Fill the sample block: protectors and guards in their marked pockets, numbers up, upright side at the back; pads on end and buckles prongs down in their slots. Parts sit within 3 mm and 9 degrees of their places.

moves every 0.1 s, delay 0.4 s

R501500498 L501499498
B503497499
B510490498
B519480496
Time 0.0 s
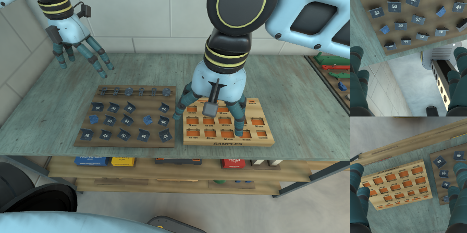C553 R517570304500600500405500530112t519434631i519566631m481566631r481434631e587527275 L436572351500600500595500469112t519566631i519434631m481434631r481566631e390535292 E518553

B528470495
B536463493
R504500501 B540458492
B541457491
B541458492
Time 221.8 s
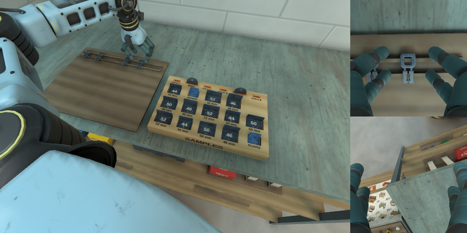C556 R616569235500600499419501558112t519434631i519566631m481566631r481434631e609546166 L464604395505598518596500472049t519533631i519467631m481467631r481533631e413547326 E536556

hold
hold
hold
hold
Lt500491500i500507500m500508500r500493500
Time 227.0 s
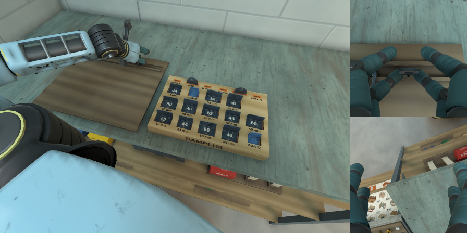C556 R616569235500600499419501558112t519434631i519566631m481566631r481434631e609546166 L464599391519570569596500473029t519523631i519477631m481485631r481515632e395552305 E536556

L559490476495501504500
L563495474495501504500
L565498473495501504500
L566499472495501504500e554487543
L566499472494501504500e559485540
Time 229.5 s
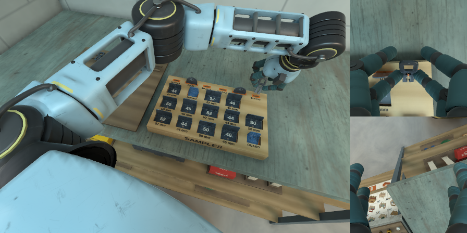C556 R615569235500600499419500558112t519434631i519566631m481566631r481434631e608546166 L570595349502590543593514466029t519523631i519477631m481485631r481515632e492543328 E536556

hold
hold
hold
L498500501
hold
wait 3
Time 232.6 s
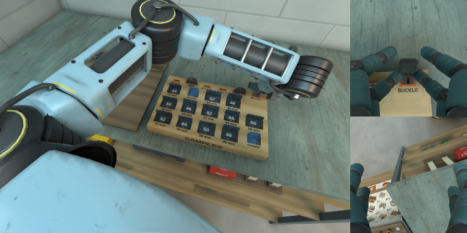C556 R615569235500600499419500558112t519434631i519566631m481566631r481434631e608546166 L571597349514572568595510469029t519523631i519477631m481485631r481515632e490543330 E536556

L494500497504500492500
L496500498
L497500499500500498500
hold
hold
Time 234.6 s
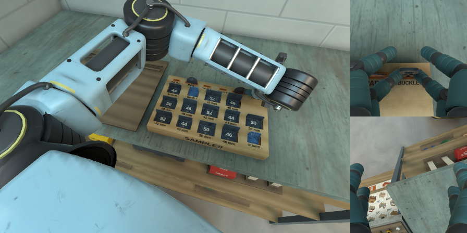C556 R615568235500600499419500558112t519434631i519566631m481566631r481434631e608546166 L568599346521570568596499471029t519523631i519477631m481485631r481515632e486543332 E536556

Lt500503500m500497499r500504500
Lt500501500i500498500r500503500
Lm500493500r500508500
Li500501500r500506500
hold
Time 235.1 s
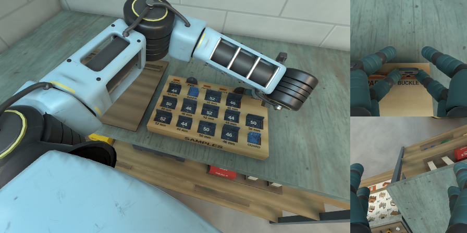C556 R615568235500600499419500558112t519434631i519566631m481566631r481434631e608546166 L568599346521570568596499471035t519526631i519474631m481482631r481519632e486543332 E536556

hold
hold
L498498500
L498497500
L499494500
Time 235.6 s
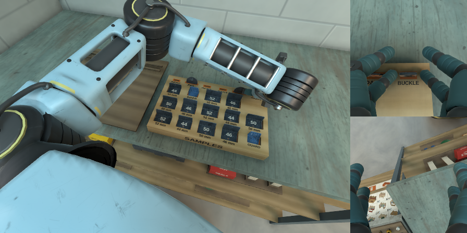C556 R615568235500600499419500558112t519434631i519566631m481566631r481434631e608546166 L568599346521570568596499471034t519525631i519475631m481475631r481525632e486543332 E536556

L499491500
L497486500
L494482502
L484482506498500500500
L473483511497500501500
L460487518495500502500
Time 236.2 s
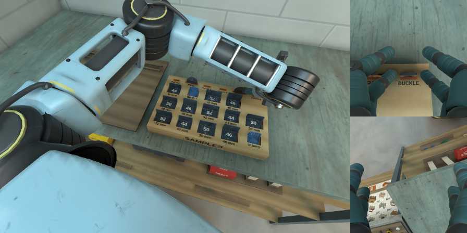C556 R615568235500600499419500558112t519434631i519566631m481566631r481434631e608546166 L568597346521570568596499471034t519525631i519475631m481475631r481525632e485542332 E536556

L449492523493499502500
L442496526492499502500
L438497528491499503500
L436498529491500503500
L435499529491500503500
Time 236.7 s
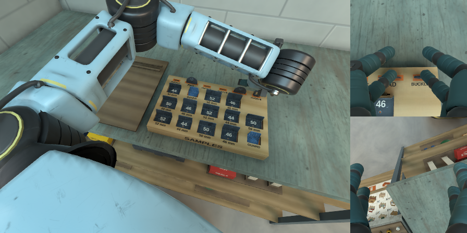C556 R615568235500600500419500558112t519434631i519566631m481566631r481434631e608546166 L559591350520573566596499471034t519525631i519475631m481475631r481525632e473539336 E536556

L435499529491499503500
L435499529491499503500e438503492
L435499529491499503500e442504488
L435500529491499503500e444503484
L435500529491500503500e449507482
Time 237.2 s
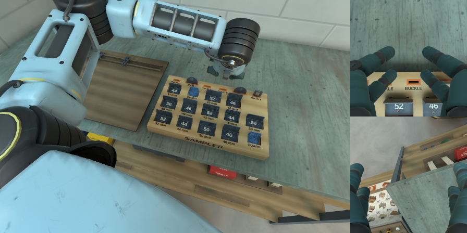C556 R616568235500600500419500558112t519434631i519566631m481566631r481434631e608546166 L533590362517581555596499471034t519525631i519475631m481475631r481525632e447539339 E536556

L435499529491500503500e455508481
L435499529491500503500
L436499529491499503500
L436499528491499503500
L436499528491499503500
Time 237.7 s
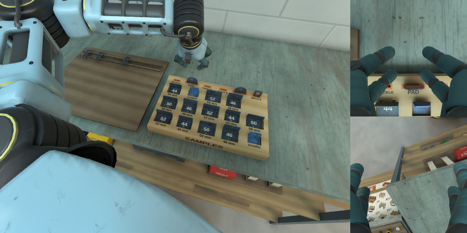C556 R616568235500600500419500558112t519434631i519566631m481566631r481434631e609546166 L510590373514588546596499472034t519525631i519475631m481475631r481525632e424542333 E536556

L435499528491500503500
L436500529491500503500
L436501529491500503500
L437504528492499503500
L440509526493499503500
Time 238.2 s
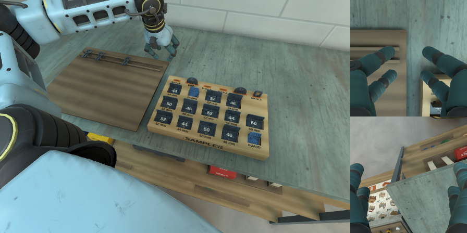C556 R616569235500600499419500558112t519434631i519566631m481566631r481434631e609546166 L484591384511593534596499472034t519525631i519475631m481475631r481525632e412545325 E536556

L446516523493500503500
L458522518495500503500
L471526512496500502500
L483523507
L491518503
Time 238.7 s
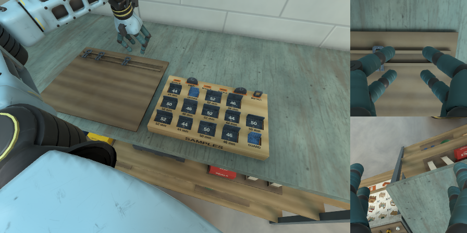C556 R616569235500600499419500558112t519434631i519566631m481566631r481434631e609546166 L459592396508597522596499473034t519525631i519475631m481475631r481525632e409547322 E536556

hold
L499505499
L500501499
hold
hold
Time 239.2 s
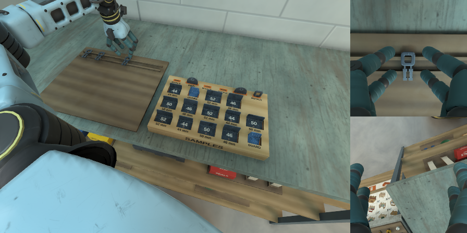C556 R616569235500600499419501558112t519434631i519566631m481566631r481434631e609546166 L449601400506598517596499473034t519525631i519475631m481475631r481525632e409548323 E536556

hold
hold
L501499498
hold
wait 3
L500504499
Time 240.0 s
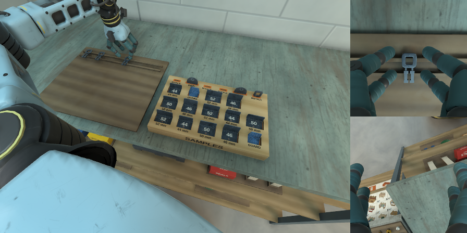C556 R616569235500600499419501558112t519434631i519566631m481566631r481434631e609546166 L449602400506598518596499473034t519525631i519475631m481475631r481525632e409548323 E536556

L500509498
L500512498
L500512498
L500510499
L499507499
hold
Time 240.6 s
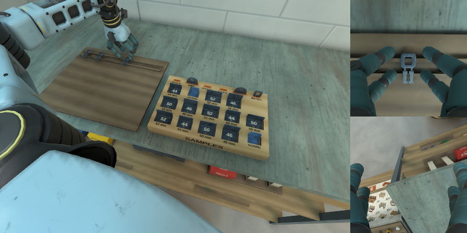C556 R616569235500600499419501558112t519434631i519566631m481566631r481434631e609546166 L450604399505598518596500473034t519525631i519475631m481475631r481525632e409548323 E536556

hold
L500500499
hold
hold
Lt500498500i500503500m500510500r500490500
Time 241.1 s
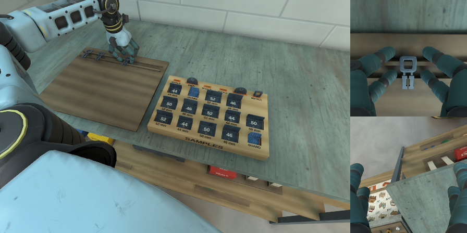C556 R616569235500600499419501558112t519434631i519566631m481566631r481434631e609546166 L449607399506598518596499473034t519525631i519475631m481475631r481525632e409549323 E536556

hold
Li500502500m500508500
hold
Lm500502500r500498499
Lm500503499r500497498
Lm500504499r500496498
Lm500505498r500495498
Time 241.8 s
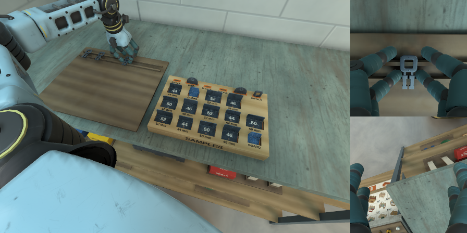C556 R616569235500600499419501558112t519434631i519566631m481566631r481434631e609546166 L450608399506598518596499473030t519523631i519477631m481483631r481517632e409549323 E536556

Lm500506498r500495498
Lm500507498r500494498
Lm500507498r500494499
hold
hold
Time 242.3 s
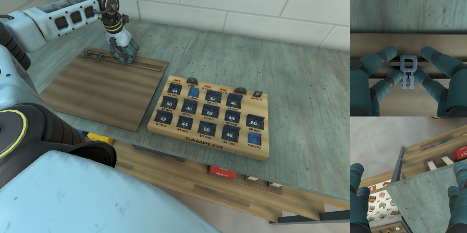C556 R616569235500600499419501558112t519434631i519566631m481566631r481434631e609546166 L450608399506598518596499473030t519523631i519477631m481484631r481516631e409549323 E536556

L499496498506500499500
L499492498512500497500
L499488499518500495500
L500486500522500494500
L501486502523500493500
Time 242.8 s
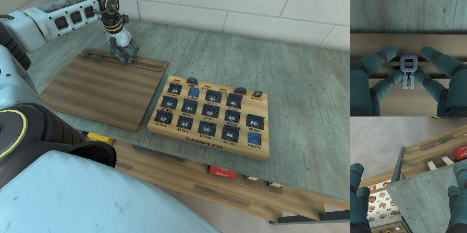C556 R616569235500600499419501558112t519434631i519566631m481566631r481434631e609546166 L450607399506598519596500473030t519523631i519477631m481485631r481516632e409549322 E536556

L502488503524500493500e480507473
L502490504525500493500e482508473
L501493504525500493500e484509474
L500496501525500493500
L500500497525501492500
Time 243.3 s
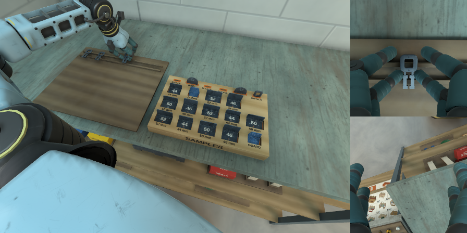C556 R616569235500600499419501558112t519434631i519566631m481566631r481434631e609546166 L450603400512590543596500473030t519523631i519477631m481485631r481516632e400550313 E536556

L499503493525501492500
L499505491524501493500
L499506490519501494500
L499506490513501496500
L499504490
